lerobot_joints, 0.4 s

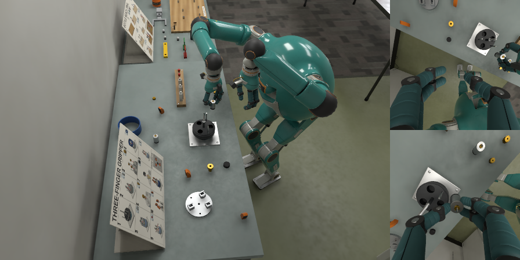R joints 139 44 -82 92 114 -91 -117, 473 8 163, -3 0 -100, -96 -27 3, 14, tips 0 -15 144, 12 18 145, -12 15 145. L joints 154 75 -81 90 -57 115 -34, 458 218 345, 0 0 -100, 0 -100 0, 33, tips 0 26 145, 12 -25 147, -12 -25 147. Torso joints 333. Base. Camera 1008 862 1153, -29 -57 -77, -89 46 0
{"right_j1.pos": 139.4, "right_j2.pos": 44.0, "right_j3.pos": -82.5, "right_j4.pos": 92.3, "right_j5.pos": 113.8, "right_j6.pos": -91.0, "right_j7.pos": -117.1, "right_grip.pos": 11, "right_thumb_x.pos": 0.0, "right_thumb_y.pos": -14.8, "right_thumb_z.pos": 143.7, "right_index_x.pos": 11.5, "right_index_y.pos": 17.6, "right_index_z.pos": 145.5, "right_middle_x.pos": -11.5, "right_middle_y.pos": 15.1, "right_middle_z.pos": 145.4, "left_j1.pos": 154.4, "left_j2.pos": 74.5, "left_j3.pos": -80.8, "left_j4.pos": 90.1, "left_j5.pos": -56.8, "left_j6.pos": 115.2, "left_j7.pos": -33.7, "left_grip.pos": 26, "left_thumb_x.pos": 0.0, "left_thumb_y.pos": 25.6, "left_thumb_z.pos": 145.3, "left_index_x.pos": 11.5, "left_index_y.pos": -24.7, "left_index_z.pos": 146.7, "left_middle_x.pos": -11.5, "left_middle_y.pos": -24.7, "left_middle_z.pos": 146.7, "t1.pos": 333.1, "forward.pos": 0.0, "left.pos": 0.0, "turn_left.pos": 0.0}

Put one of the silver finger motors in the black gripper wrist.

{"right_j1.pos": 137.6, "right_j2.pos": 31.8, "right_j3.pos": -83.7, "right_j4.pos": 74.4, "right_j5.pos": 112.1, "right_j6.pos": -91.9, "right_j7.pos": -127.8, "right_grip.pos": 0, "right_thumb_x.pos": 0.0, "right_thumb_y.pos": 4.7, "right_thumb_z.pos": 133.8, "right_index_x.pos": 11.5, "right_index_y.pos": 0.8, "right_index_z.pos": 139.0, "right_middle_x.pos": -11.5, "right_middle_y.pos": -0.2, "right_middle_z.pos": 139.2, "left_j1.pos": 154.4, "left_j2.pos": 74.4, "left_j3.pos": -80.8, "left_j4.pos": 90.2, "left_j5.pos": -56.8, "left_j6.pos": 115.2, "left_j7.pos": -33.5, "left_grip.pos": 27, "left_thumb_x.pos": 0.0, "left_thumb_y.pos": 25.6, "left_thumb_z.pos": 145.2, "left_index_x.pos": 11.5, "left_index_y.pos": -25.0, "left_index_z.pos": 146.8, "left_middle_x.pos": -11.5, "left_middle_y.pos": -25.0, "left_middle_z.pos": 146.8, "t1.pos": 333.4, "forward.pos": 0.0, "left.pos": 0.0, "turn_left.pos": 0.0}
